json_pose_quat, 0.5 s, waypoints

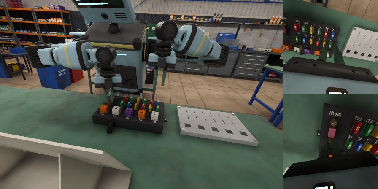R 402 65 72, 0 -1 -100, -41 91 -1, 13. L 360 291 171, 0 0 -100, 0 100 0, 21. Base. Camera 905 290 371, -89 -12 -44, -16 98 6
{"right": {"position": [0.402, 0.065, 0.072], "rotation": [0.001, 0.209, -0.978, 0.003], "gripper": 0.013}, "left": {"position": [0.360, 0.291, 0.171], "rotation": [0.002, -0.001, -1.000, 0.000], "gripper": 0.021}, "base": [0.000, 0.000, 0.000]}

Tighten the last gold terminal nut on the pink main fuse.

{"right": {"position": [0.403, 0.061, 0.072], "rotation": [0.001, -0.101, -0.995, 0.003], "gripper": 0.010}, "left": {"position": [0.360, 0.292, 0.172], "rotation": [0.000, 0.001, -1.000, 0.001], "gripper": 0.020}}
